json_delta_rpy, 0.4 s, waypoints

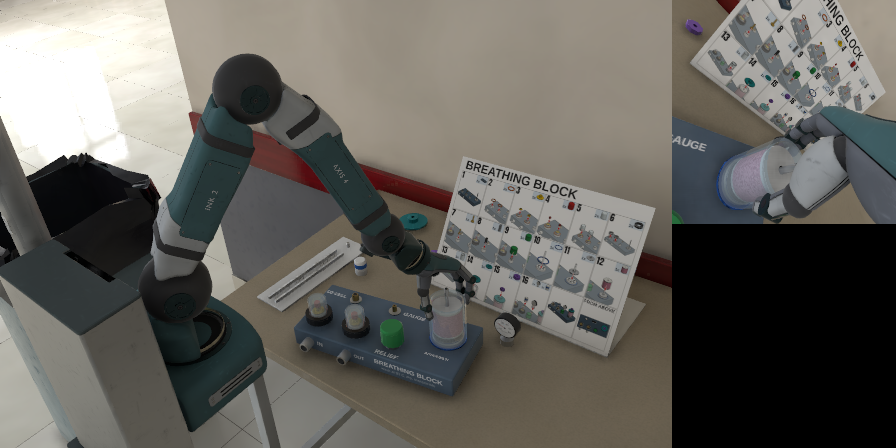R 473 -226 134, -5 -17 -98, 96 -28 0, 65, tips 15 8 125, 21 88 126, 4 87 125. Base. Camera -354 -816 996, 58 61 -54, 66 -74 -12

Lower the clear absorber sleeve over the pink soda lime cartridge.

{"arm": {"position": {"x": -0.2, "y": 0.2, "z": 11.4}, "rotation": {"roll": -0.2, "pitch": -0.1, "yaw": 0.0}, "grip": 0.84, "thumb": {"thumb_x": 0.0, "thumb_y": -11.4, "thumb_z": 0.0}, "index": {"index_x": 0.0, "index_y": 9.9, "index_z": -0.1}, "middle": {"middle_x": -0.1, "middle_y": 9.7, "middle_z": 0.1}}}
